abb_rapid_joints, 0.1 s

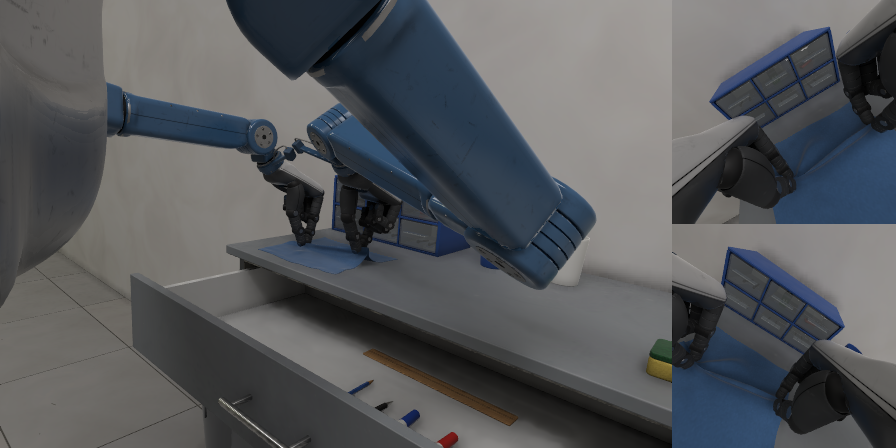R joints 32 47 -33 108 21 -97 79, 738 -427 198, 4 4 -100, 66 -75 -1, 0, tips 22 59 174, 25 78 176, 9 64 89, -14 61 79, -31 59 72. L joints 73 -11 -82 38 73 -46 6, 869 -302 178, -8 -8 -99, -72 69 0, 0, tips 22 -54 177, 24 -71 178, 9 -64 89, -14 -61 79, -31 -59 72. Torso joints 398. Camera -266 -347 449, 98 -3 -20, -1 -100 5
T_ROB_R: MoveAbsJ [32.0,47.4,-33.3,107.9,20.6,-97.4,79.1], vmax, fine, tool0;
T_ROB_R: g_MoveTo 0.0;
T_ROB_R: Set_thumb [22.0,59.0,174.2];
T_ROB_R: Set_index [25.5,77.8,176.3];
T_ROB_R: Set_middle [9.2,63.9,88.9];
T_ROB_R: Set_ring [-14.2,61.2,79.3];
T_ROB_R: Set_little [-31.2,59.4,72.2];
T_ROB_L: MoveAbsJ [72.9,-11.5,-82.3,38.0,73.4,-45.6,6.4], vmax, fine, tool0;
T_ROB_L: g_MoveTo 0.0;
T_ROB_L: Set_thumb [21.8,-54.4,176.8];
T_ROB_L: Set_index [24.1,-71.2,177.9];
T_ROB_L: Set_middle [9.1,-64.1,88.8];
T_ROB_L: Set_ring [-14.2,-60.7,79.4];
T_ROB_L: Set_little [-31.1,-59.2,72.0];
Set_torso [398.5];

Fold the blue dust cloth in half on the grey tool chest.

T_ROB_R: MoveAbsJ [31.9,47.4,-33.3,108.0,20.6,-97.4,79.2], vmax, fine, tool0;
T_ROB_R: Set_thumb [25.3,87.4,161.8];
T_ROB_R: Set_index [28.3,49.4,162.8];
T_ROB_R: Set_middle [9.2,64.0,88.9];
T_ROB_R: Set_ring [-14.3,61.2,79.1];
T_ROB_R: Set_little [-30.4,59.0,72.0];
T_ROB_L: MoveAbsJ [74.2,-10.4,-83.8,40.3,74.3,-45.7,8.3], vmax, fine, tool0;
T_ROB_L: g_MoveTo 0.5;
T_ROB_L: Set_thumb [26.0,-92.3,159.9];
T_ROB_L: Set_index [31.0,-34.4,159.2];
T_ROB_L: Set_middle [9.2,-63.8,89.1];
T_ROB_L: Set_ring [-14.8,-60.4,79.6];
T_ROB_L: Set_little [-30.5,-59.2,72.0];
Set_torso [399.3];
